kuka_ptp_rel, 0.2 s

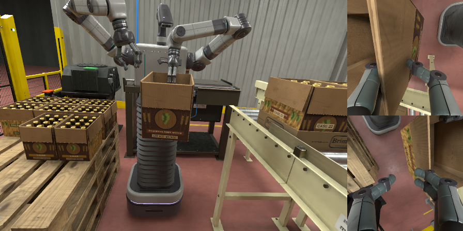R joints -29 142 44 98 -39 70 143, 493 -124 1233, 5 27 -96, 28 92 27, 36, tips 0 -27 145, 12 26 146, -12 26 146. L joints -39 145 64 121 -74 69 -108, 401 66 1143, 32 -3 -95, -94 11 -33, 1, tips 0 9 145, 12 -8 146, -12 -8 146. Torso joints 291. Camera 1294 16 1289, -94 7 -33, 5 100 7

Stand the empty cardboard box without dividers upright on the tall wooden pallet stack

R: PTP_REL {A1 -1.91, A2 1.68, A3 0.78, A4 -1.20, A5 1.05, A6 -2.66, A7 1.79}
L: PTP_REL {A1 -2.28, A2 0.03, A3 0.04, A4 -1.28, A5 -0.82, A6 -2.28, A7 -7.53}
L: GRIP(0.0)
